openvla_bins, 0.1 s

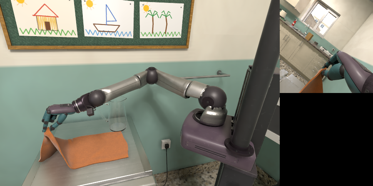R -388 149 609, -56 83 2, -70 -46 -55, 0, tips 17 37 125, 20 51 126, 6 45 63, -10 43 56, -22 42 51. Camera 576, 1 -93 -36

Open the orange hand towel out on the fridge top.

132 126 128 128 128 128 0 128 128 128 128 128 128 128 128 128 128 128 128 128 128 128
